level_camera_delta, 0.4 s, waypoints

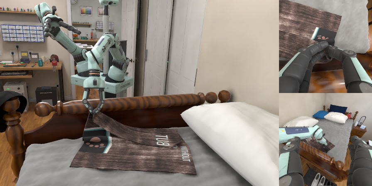R -428 76 1223, 63 39 -67, -73 0 -69, 152, tips 0 -92 177, 15 91 178, -15 91 178. L -217 456 1021, 5 94 -35, -96 -6 -28, 0, tips 0 9 176, 15 -1 177, -15 -7 179. Camera 1526, 2 32 95, 100 -5 0

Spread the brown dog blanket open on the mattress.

R500500500t500500500i500499500m500500500 L470431530510502514500t500472485i500518490m500524488
